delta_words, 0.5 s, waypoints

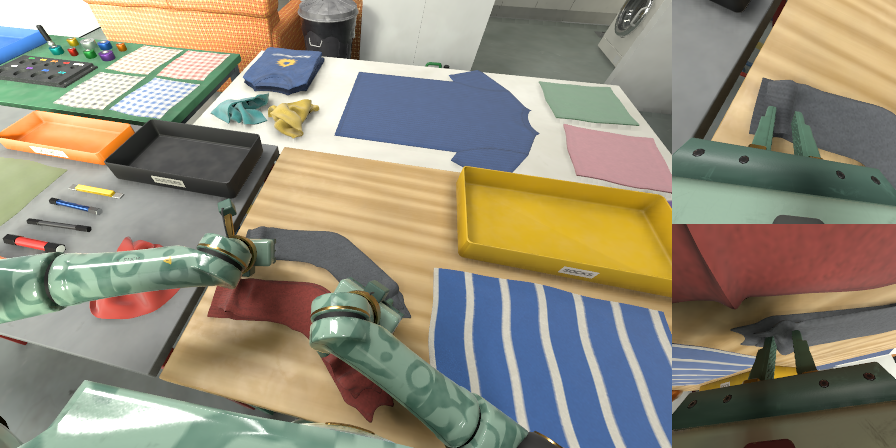R 88 536 231, 39 77 50, -78 0 63, 23. L -172 536 357, 1 76 65, 100 0 -2, 23. Base. Head 10 52. Camera 1405, 0 79 62, 100 0 0

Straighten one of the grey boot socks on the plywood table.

R right 3 down 1 near 2 tipaway 0 open 1 L left 3 down 1 tipaway 0 open 1 B500500500
